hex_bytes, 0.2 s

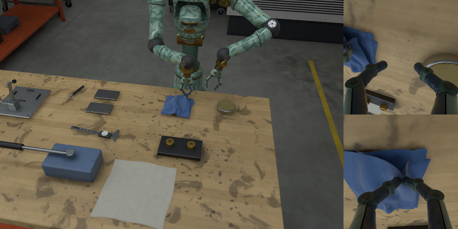R 73 904 1163, -2 98 -18, 98 -1 -18, 0, tips 0 -4 95, 0 6 95. L 198 867 1173, -27 94 -19, 96 25 -11, 31, tips 0 21 96, 0 -21 97. Camera 1829, 0 67 75, 100 0 0

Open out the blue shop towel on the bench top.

79077A7AF75380B820FFF800800800800800800809786834771839860BE0800800800800800800
